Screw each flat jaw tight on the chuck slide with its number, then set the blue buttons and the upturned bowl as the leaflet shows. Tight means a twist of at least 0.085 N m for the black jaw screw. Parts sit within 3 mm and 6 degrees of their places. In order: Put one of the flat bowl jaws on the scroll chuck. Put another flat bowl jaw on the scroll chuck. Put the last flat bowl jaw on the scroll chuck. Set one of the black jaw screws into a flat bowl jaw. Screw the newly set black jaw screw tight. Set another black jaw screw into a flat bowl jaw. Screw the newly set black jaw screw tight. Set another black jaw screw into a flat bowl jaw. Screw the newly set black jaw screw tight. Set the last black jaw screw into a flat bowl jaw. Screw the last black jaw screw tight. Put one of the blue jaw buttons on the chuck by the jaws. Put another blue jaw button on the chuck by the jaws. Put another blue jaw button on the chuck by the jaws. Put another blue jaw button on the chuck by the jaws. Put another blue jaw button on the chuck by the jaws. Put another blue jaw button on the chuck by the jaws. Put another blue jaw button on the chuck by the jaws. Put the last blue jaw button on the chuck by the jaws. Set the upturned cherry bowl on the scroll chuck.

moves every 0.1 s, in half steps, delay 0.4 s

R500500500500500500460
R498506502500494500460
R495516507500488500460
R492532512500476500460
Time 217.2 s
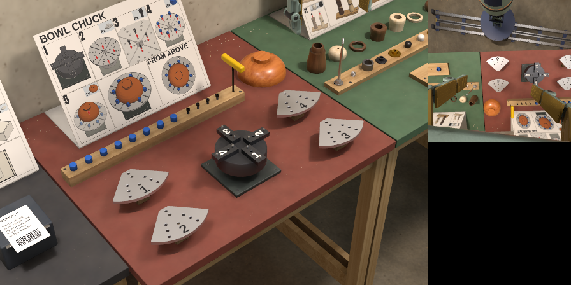C541 R562709599500600500412500453176e621550528

R489546516500462500462
R485562521500450500500
R480576526500440500500
R477586531502432502500
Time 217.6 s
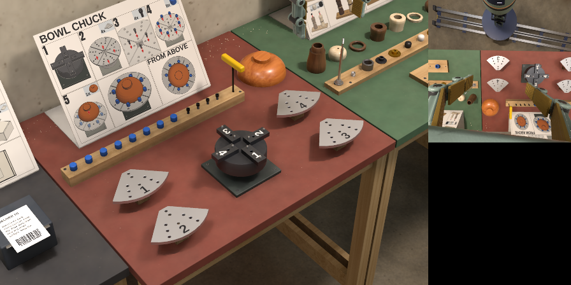C541 R561712600501600500417500444138e618551530

R476592535502428502500
R478594536502426502500
R480592536502428502500
R482592536503428504500
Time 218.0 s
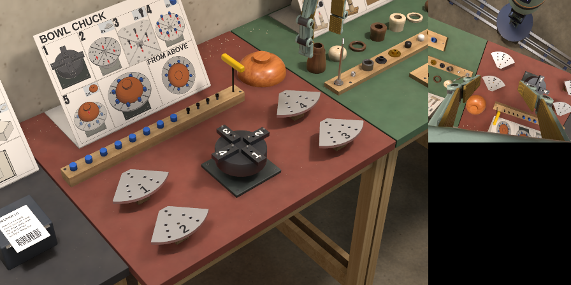C541 R557727605501600499447500415114e608557543

R480592536503428504500
R478592534503430504500
R477590531504432501500
R483582527504440501500
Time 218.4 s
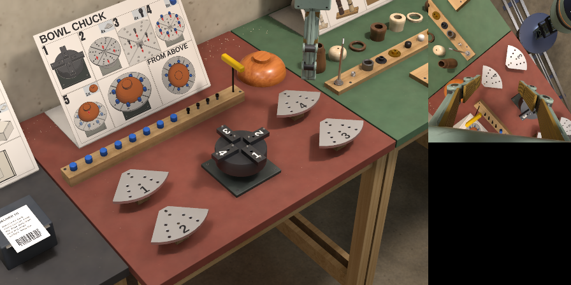C541 R553747612501600499499499400114e597568558

R486566523505452503500
R491550518503466504500
R495536509503480504500
R499522504502492502500
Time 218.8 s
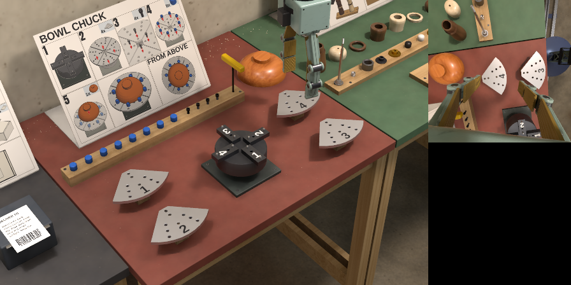C541 R549766618502600499546498411114e586581572

R500506502502498502500
hold
hold
hold
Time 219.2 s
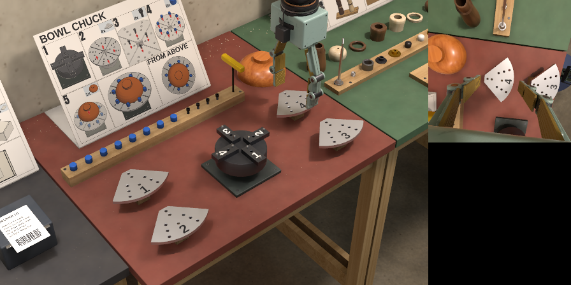C541 R547774621501600499561499421114e583587577

hold
hold
R500512500
R502522502
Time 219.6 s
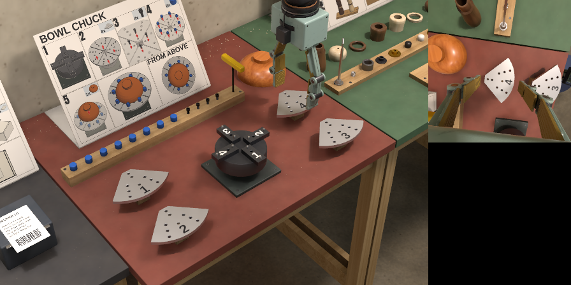C541 R547774621500600500561500421114e583586577

R500526502
R500520502502500500472
R500512500
hold
hold
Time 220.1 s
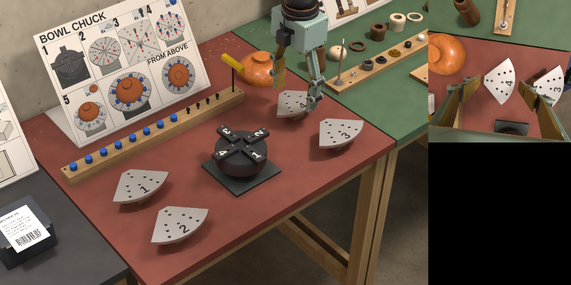C541 R548778621500600500561500421114e582589579

hold
hold
R500496500
R498482500
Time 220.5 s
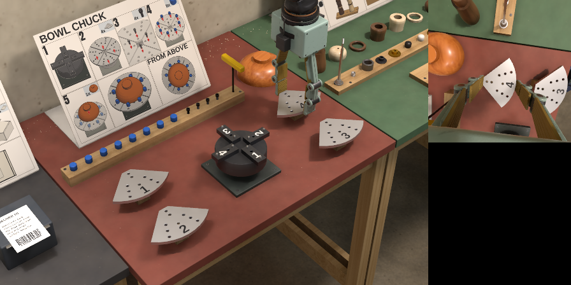C541 R548779621500600501561501421095e581590579

R495466495500504500500
R482450477500516500500
R466444459500530500500
R448446436498546500500
R437458420498556500500
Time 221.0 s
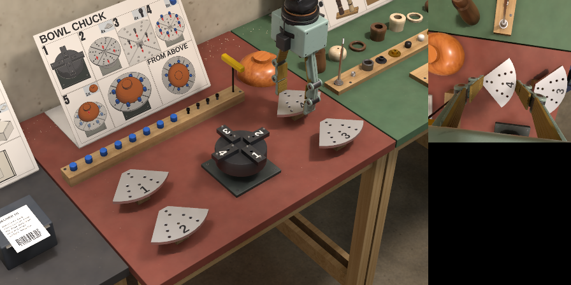C541 R547777621500600501561501421095e582587577

R432470413498560500500
R432474413498562500500
R430480413496562501500
R430486413494562503500
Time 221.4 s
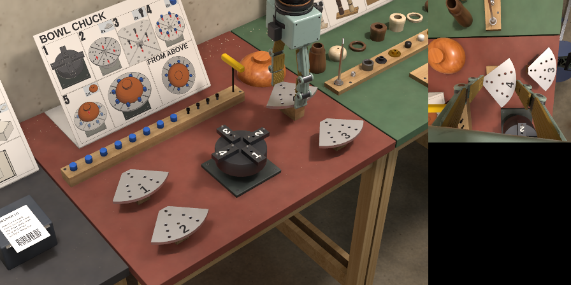C541 R539766611500600502538502407095e580580564

R430490413496562503500
R432492415496562503500
R432498415496562503500
R430502413496564503500
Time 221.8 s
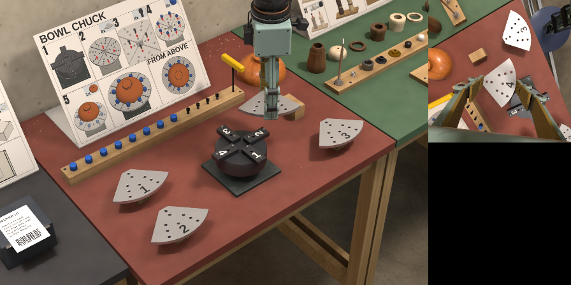C541 R525761593501600502493502400095e572577551

R432508417496560503500
R443512429496550503500
R458516447496536503500
R474518466496524503500
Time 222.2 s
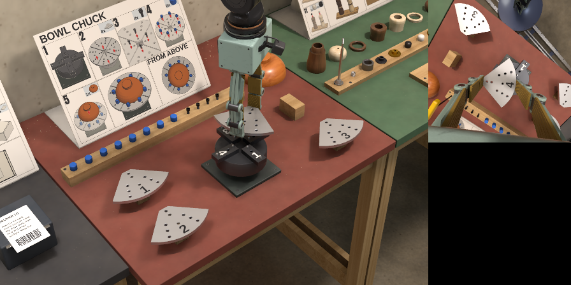C541 R511760575502600502449502414095e564577539

R485514482496512503500
R493508493
R500500498498500502500
hold
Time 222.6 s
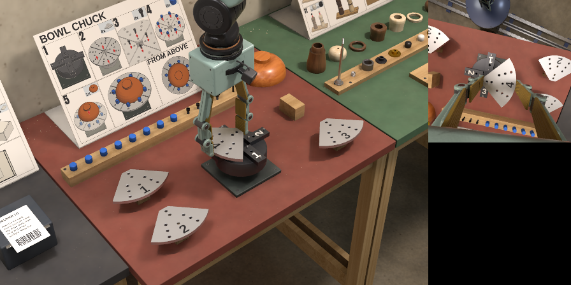C541 R500763561502600501423502436095e557580532

hold
R500500500
hold
hold
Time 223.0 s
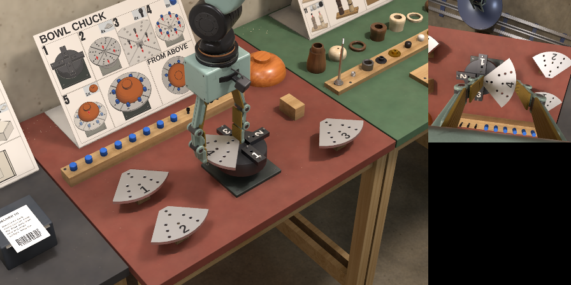C541 R499764559501600500421500438095e557580533

hold
R500502500
R498506500500502500500
R498510500
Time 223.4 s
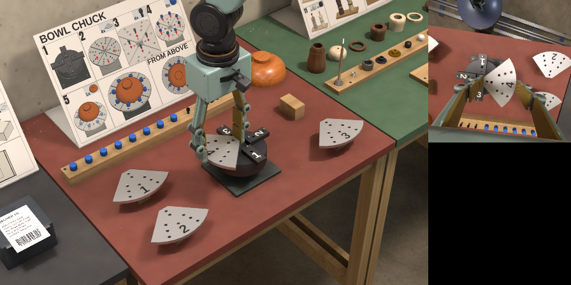C541 R499764559501600500421500438095e557580533

R498510500
R500508498
R500508498
R500510500
R498510502
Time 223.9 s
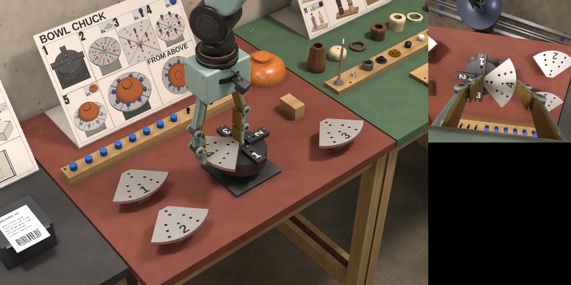C541 R499766560501600500421501439095e555582533

hold
hold
R500500500
hold
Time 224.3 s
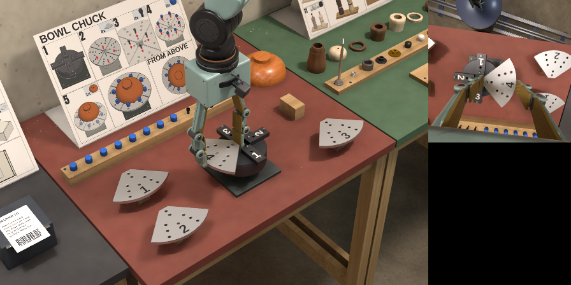C541 R499768559501600500421501439095e554582534

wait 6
R500500500500500500514
R500500500500500500510
hold
hold
hold
hold
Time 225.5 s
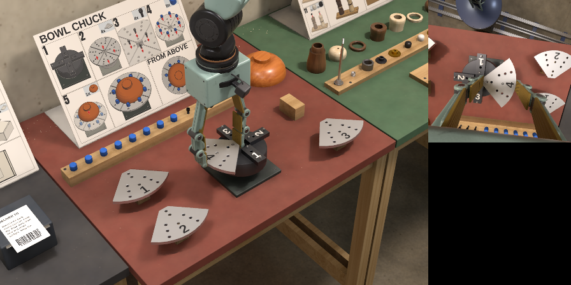C541 R499768559501600500421501439097e554582534

R500498500
R500490500
R500482498500502500500
R494478489500510500500
R488482478500522500509
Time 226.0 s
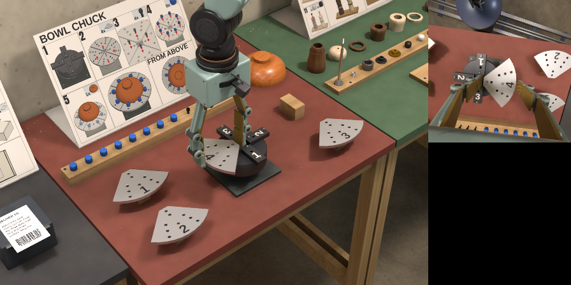C541 R499768559501600500421501439105e554582534

R479486463500538498500
R471490450500552500500
R463496442500562500500
R460500436500566500500
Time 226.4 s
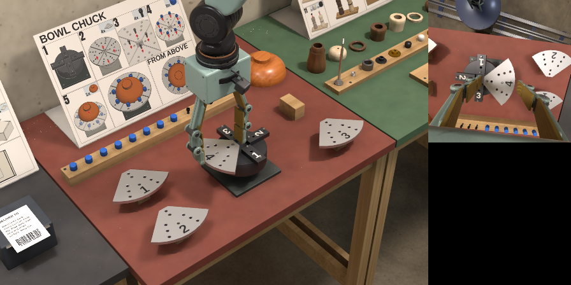C541 R498764558500600500418500443105e556580531

R460504434498568500500
R461506432498570502500
R461508432498570502500
R461512432498570502500
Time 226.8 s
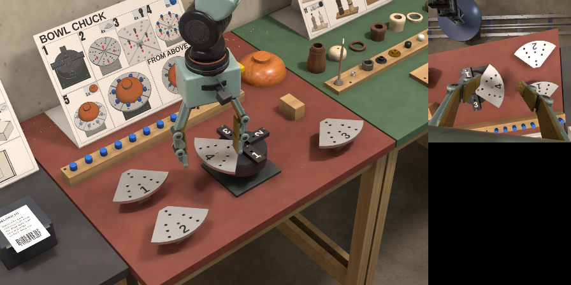C541 R492762547501600500402501479114e553580523

R462518434498570502500
R462522434498570502500
R465528441498560502500
R473534452498550502500
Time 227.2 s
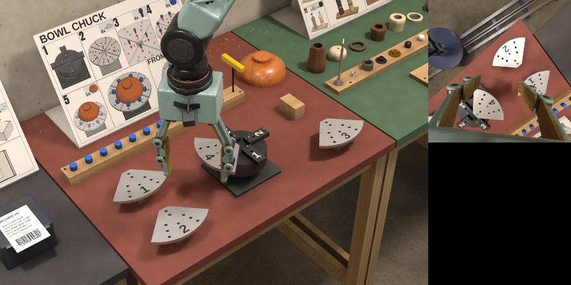C541 R484764533501600500405501530114e547583514

R482536469496534503500
R489532482496518503500
R497522494
R500508498
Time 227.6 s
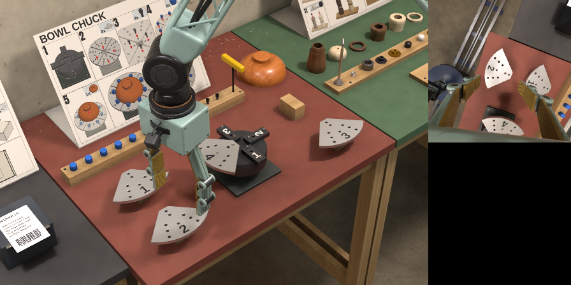C541 R477769520501600501429500571114e540588507

hold
hold
R500500500500500500500
hold
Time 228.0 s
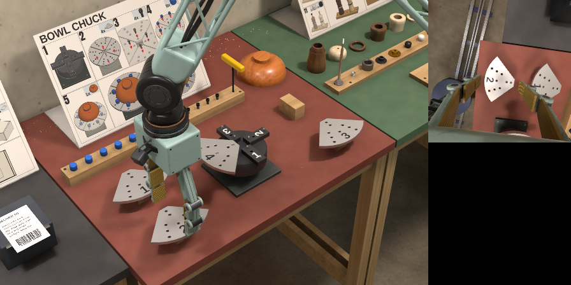C541 R475775516500600500439500579114e537591506

hold
R500510500
R500520500
R500524500
R502520500500500500472
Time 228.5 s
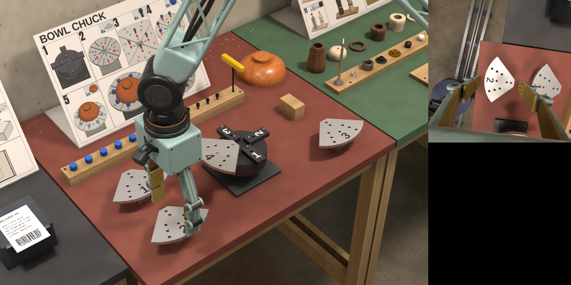C541 R475774516500600500439500579114e537591506

hold
R500504500
hold
hold
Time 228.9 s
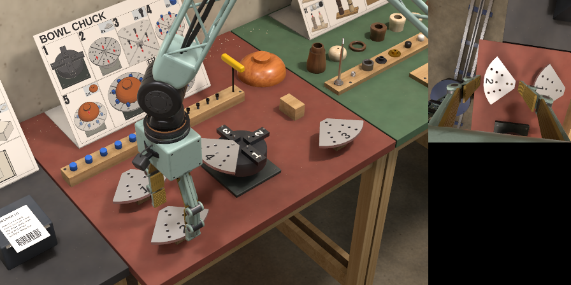C541 R475779516500600500439501579114e535593507

hold
R500498500
R500482500
R503460504500498500500
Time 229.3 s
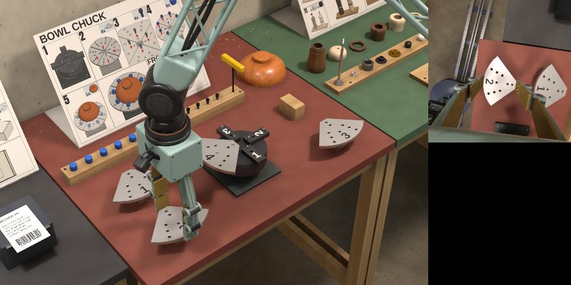C541 R475779516500600500439500579095e535594507

R513438518500488500500
R529430537500474500500
R547432561500458498500
R560442577500444498500
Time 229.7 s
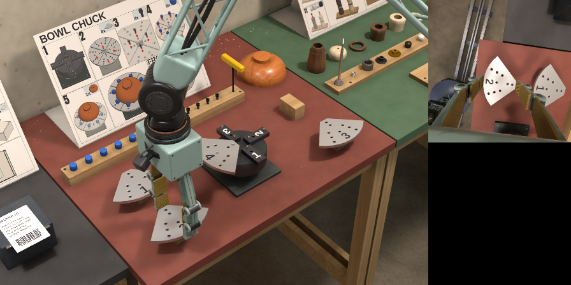C541 R475775516500600500438500579095e537591507

R570458587500438498500
R575470588502438498500
R577482588501438496500
R572492587503438495500
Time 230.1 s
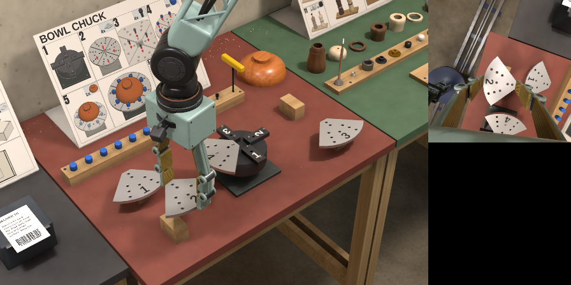C541 R484762528499600499418499557095e550580513

R573498589503436495500
R572504587504436497500
R570508587502436498500
R572512587504436497500
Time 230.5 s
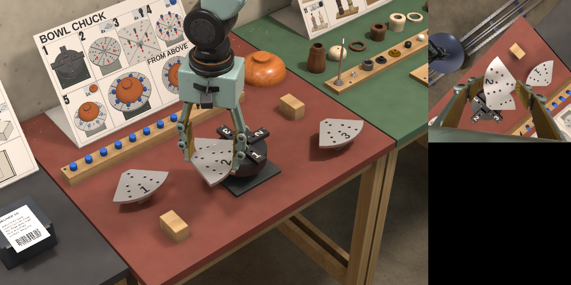C541 R499757546499600499401499515095e561574524

R568516583504440497500
R557518571504450497500
R545520557504460497500
R527520540504474497500
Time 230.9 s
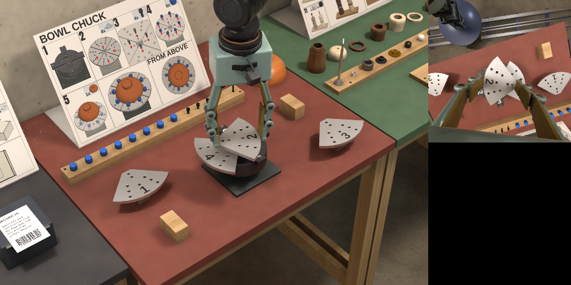C541 R514759565499600498406499467095e568573536

R514516524504486497500
R506510509
hold
hold
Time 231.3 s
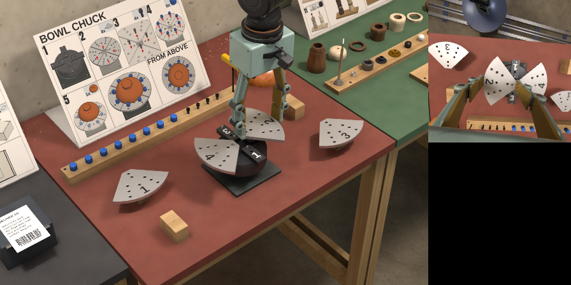C541 R523763577499600499419498441095e571575545

hold
hold
hold
hold
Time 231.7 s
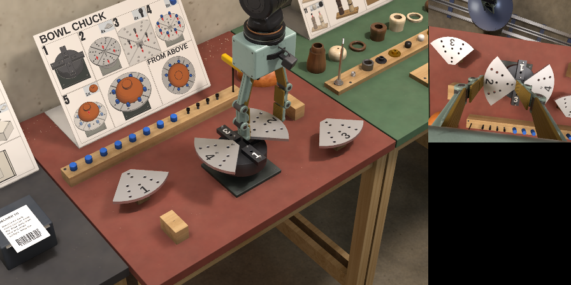C541 R524764578500600500421500439095e570576546

R498500500
R496504501500498500500
R496506501
R498508500
R500508500
R500510500
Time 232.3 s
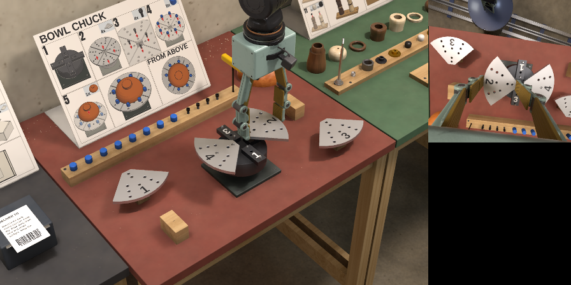C541 R523764578500600500421500439095e570576546

R500508500
R498508498
R498508500
hold
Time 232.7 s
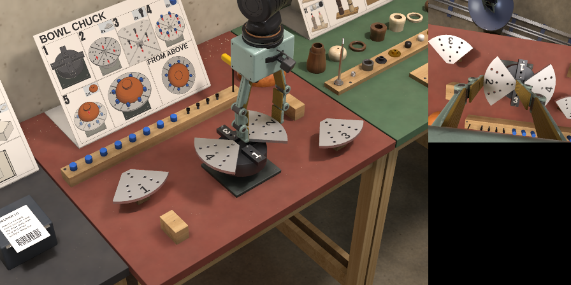C541 R523766579501600500421500438095e568578547

hold
R500500500
hold
hold
